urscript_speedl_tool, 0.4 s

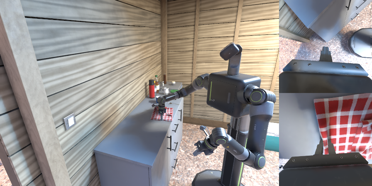R 182 813 1443, 0 100 0, 23 0 97, 15. L 291 670 755, -41 83 37, 89 29 34, 0. Camera 830, -2 34 94, 100 6 0

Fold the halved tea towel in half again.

speedl(in_tool([0.001, -0.002, 0.000, 0.00, 0.00, 0.00]), a=5) # right
rq_move(255) # right
speedl(in_tool([0.000, 0.000, -0.001, 0.00, 0.00, 0.00]), a=5) # left
rq_move(255) # left
